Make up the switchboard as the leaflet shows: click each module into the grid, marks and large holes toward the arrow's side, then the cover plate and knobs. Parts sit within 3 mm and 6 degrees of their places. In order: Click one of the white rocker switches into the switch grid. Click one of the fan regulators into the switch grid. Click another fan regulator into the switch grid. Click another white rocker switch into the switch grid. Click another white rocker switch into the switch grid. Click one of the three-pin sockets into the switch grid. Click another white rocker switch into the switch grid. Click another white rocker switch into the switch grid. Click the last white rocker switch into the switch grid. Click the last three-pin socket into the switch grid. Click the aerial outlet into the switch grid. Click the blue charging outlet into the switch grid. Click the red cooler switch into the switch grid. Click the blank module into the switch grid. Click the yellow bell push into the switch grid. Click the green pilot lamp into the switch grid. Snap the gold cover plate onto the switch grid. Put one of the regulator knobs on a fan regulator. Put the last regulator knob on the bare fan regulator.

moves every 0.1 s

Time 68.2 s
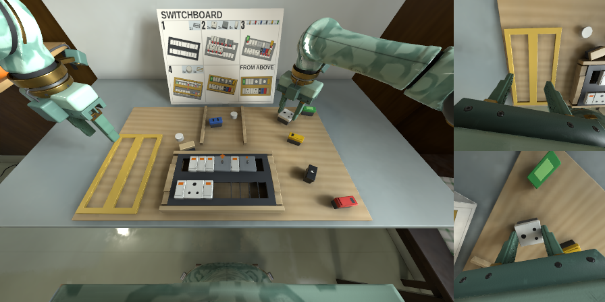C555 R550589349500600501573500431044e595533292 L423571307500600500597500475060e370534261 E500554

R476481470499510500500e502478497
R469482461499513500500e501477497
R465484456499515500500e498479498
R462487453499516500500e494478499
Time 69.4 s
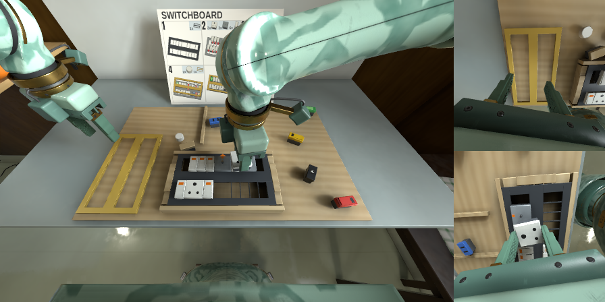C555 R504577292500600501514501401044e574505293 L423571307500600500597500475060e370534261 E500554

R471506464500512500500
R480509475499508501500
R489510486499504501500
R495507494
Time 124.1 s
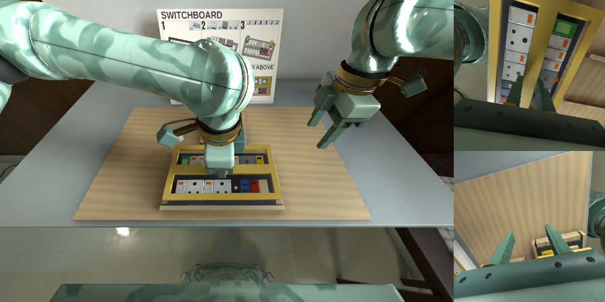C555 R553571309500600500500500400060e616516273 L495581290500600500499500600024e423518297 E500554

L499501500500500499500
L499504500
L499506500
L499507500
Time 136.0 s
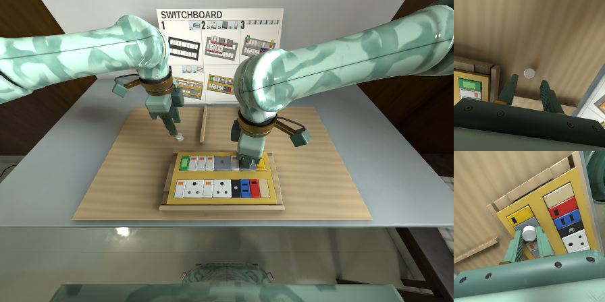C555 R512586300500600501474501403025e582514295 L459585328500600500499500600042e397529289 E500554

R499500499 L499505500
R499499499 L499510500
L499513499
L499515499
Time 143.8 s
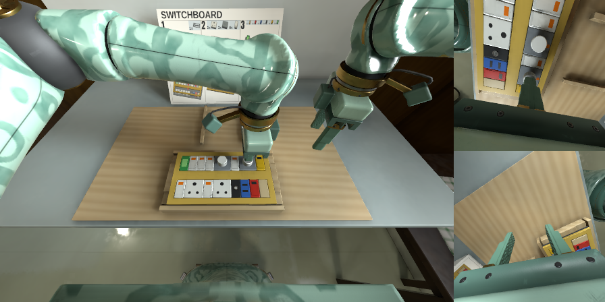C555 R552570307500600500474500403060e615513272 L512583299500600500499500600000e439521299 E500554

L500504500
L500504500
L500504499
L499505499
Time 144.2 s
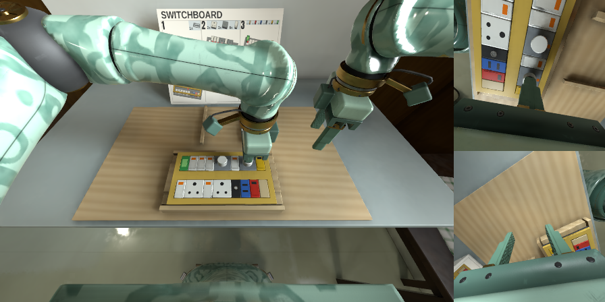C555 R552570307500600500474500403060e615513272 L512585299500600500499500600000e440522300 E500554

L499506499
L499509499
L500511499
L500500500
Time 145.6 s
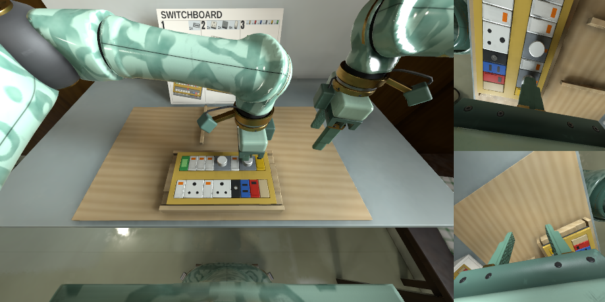C555 R552570307500600500474500403060e615513272 L508582300500600500499500600000e436520299 E500554

L459488503500500500540
L449489505500500500540
L443490505500500501540
L441491505499500501520
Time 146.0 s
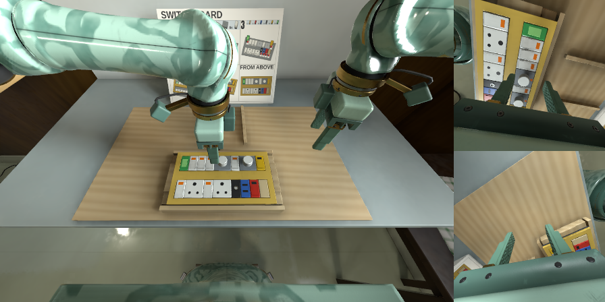C555 R552570307500600500474500403060e615513272 L488578302500600501499499600055e415518295 E500554

L440491506
L439491506
L440492505
L439493505
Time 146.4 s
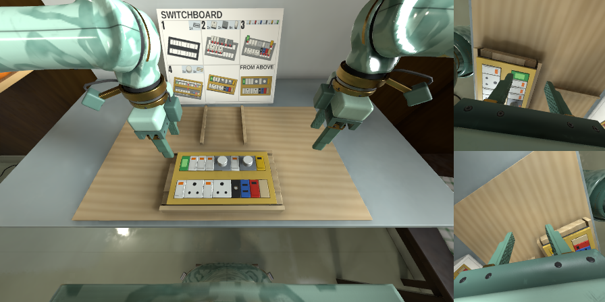C555 R552570307500600500474500403060e615513272 L461574304501600500499500600060e391519283 E500554

L441494505
L446495505500500501500
L455495504
L467496503
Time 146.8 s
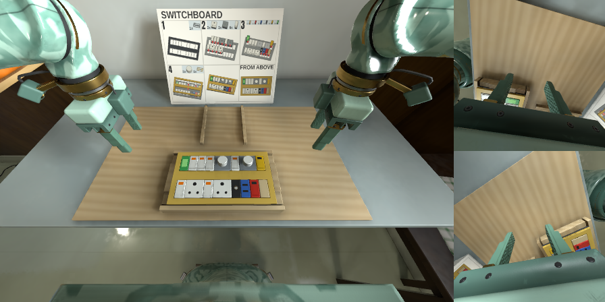C555 R552570307500600500474500403060e615513272 L438572306501600500500500600060e376522269 E500554

L478497502
L489499502
hold
hold
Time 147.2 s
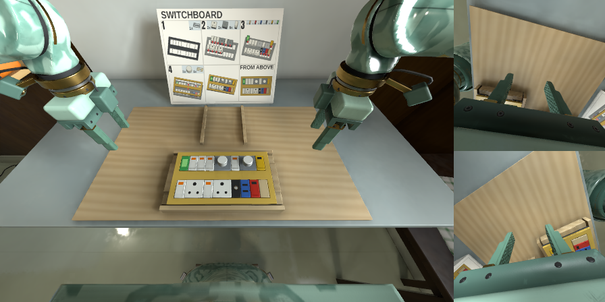C555 R552570307500600500474500403060e615513272 L432571307500600500499500600060e373523265 E500554

L500499499
hold
hold
hold
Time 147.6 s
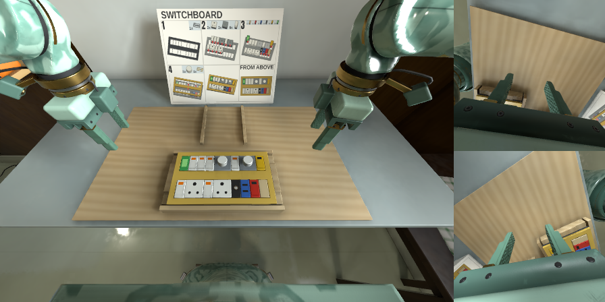C555 R552570307500600500474500403060e615513272 L432571307500600500499500600060e373523265 E500554

hold
hold
hold
hold
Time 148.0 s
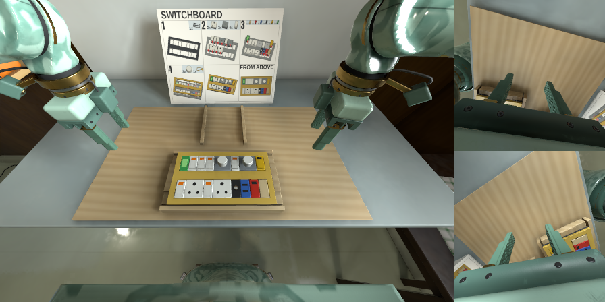C555 R552570307500600500474500403060e615513272 L432571307500600500499500600060e373523265 E500554

done
